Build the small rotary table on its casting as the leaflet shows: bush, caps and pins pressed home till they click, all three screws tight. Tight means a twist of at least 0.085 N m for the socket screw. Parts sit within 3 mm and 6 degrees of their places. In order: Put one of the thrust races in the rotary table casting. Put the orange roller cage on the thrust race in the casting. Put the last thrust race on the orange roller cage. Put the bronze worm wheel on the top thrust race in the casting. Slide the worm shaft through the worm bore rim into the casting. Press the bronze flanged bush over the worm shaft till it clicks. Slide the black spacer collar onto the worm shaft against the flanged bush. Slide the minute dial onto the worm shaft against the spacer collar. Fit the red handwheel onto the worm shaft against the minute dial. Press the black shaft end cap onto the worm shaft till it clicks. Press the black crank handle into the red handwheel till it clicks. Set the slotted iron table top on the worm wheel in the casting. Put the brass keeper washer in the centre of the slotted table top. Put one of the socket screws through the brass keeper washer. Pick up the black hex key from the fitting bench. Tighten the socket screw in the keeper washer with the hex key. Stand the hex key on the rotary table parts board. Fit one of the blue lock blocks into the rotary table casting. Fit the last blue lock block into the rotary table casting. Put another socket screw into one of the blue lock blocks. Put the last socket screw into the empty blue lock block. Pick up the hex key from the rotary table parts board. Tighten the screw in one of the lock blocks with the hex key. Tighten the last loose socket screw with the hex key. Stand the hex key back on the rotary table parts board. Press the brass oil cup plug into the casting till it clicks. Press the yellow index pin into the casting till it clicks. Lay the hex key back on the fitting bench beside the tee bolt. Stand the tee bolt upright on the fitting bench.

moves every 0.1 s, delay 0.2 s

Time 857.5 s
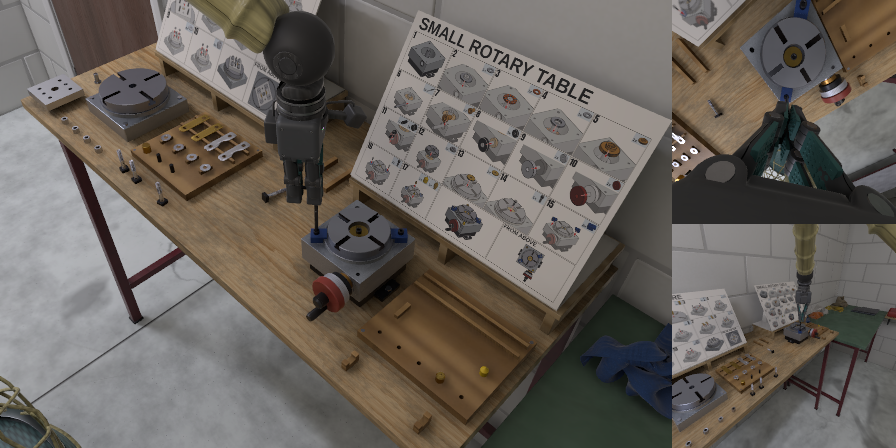C546 R488650417500600500488500401004e388530440

R500501502500512500500e503496495
R500501501501515501500
R501501501501517501500
R500502502500518500500e500503502
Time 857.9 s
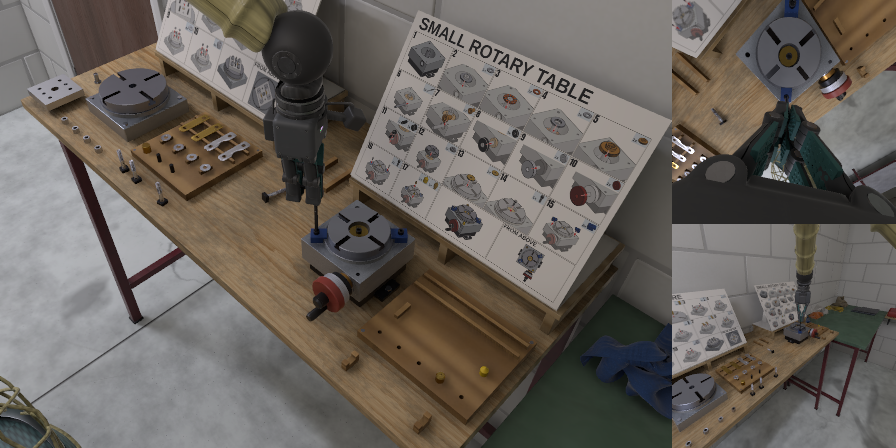C546 R488650418500600500474500403004e388528438

R500502502499518500500e502498497
R500502501500517500500
R501502502500513501500
R501502501499509501500
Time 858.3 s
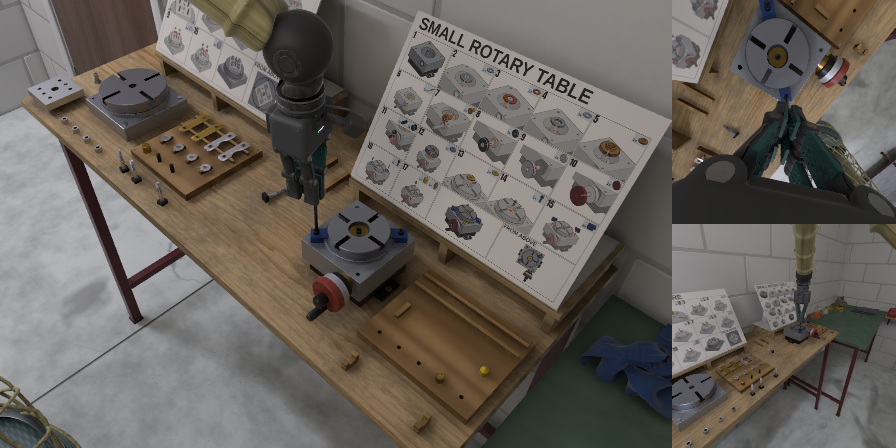C546 R488650419501600500450500414004e388529439

R500502501499505500500
R500502499500502500500
R500502500
hold
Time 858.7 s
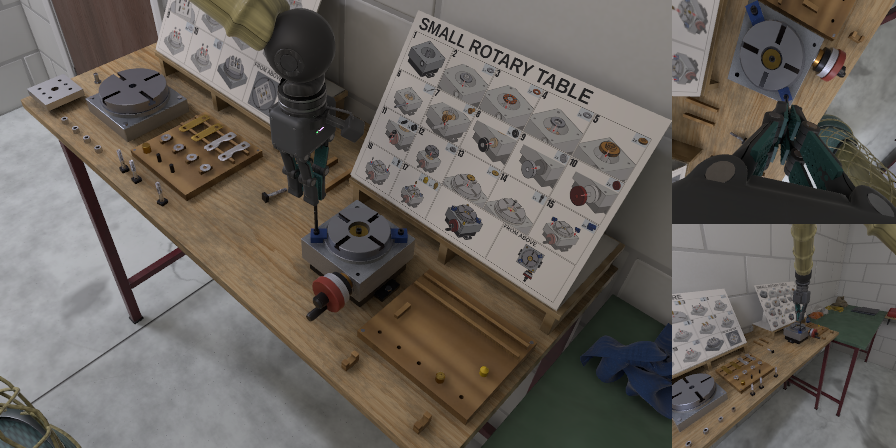C546 R488650419500600500440500420004e387531441

hold
R500502500500503500500e503497495
R501501501500507501500e505494493
R501501500501512501500e505495493
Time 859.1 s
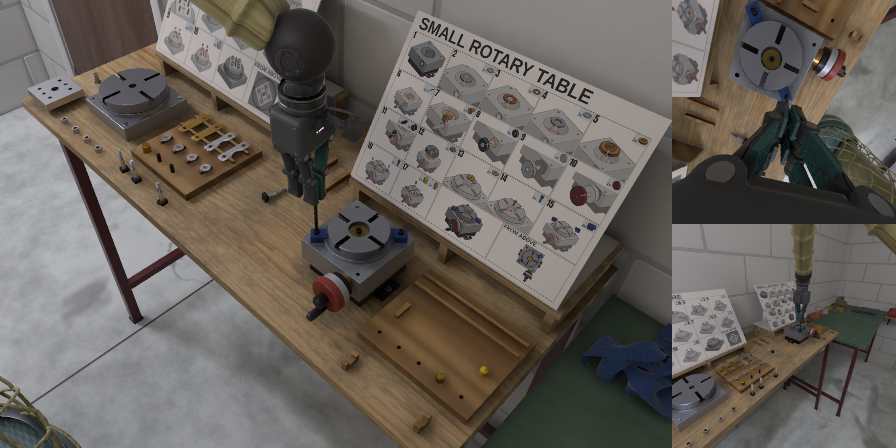C546 R488650419500600500439500421004e387531441

R502501501501516501500e502500499
R501501502500517500500
R502501501499517500500e499508508
R502502501499518500500e502502501
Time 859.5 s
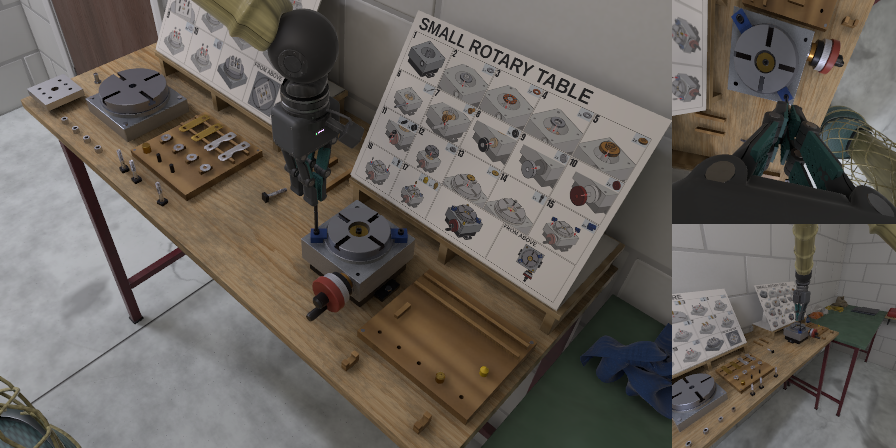C546 R489650420499600501425500434004e389529439

R502501501500517500500e504497495
R501501501500513500500
R501501501500509500500
R501501499500505500500
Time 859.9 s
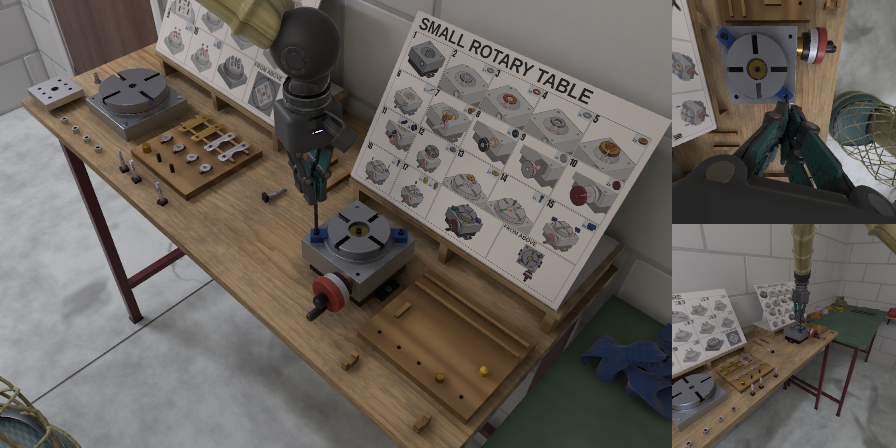C546 R490650420500600500411500455004e389530440

R500501500500502500500
hold
hold
R500501500500503500500
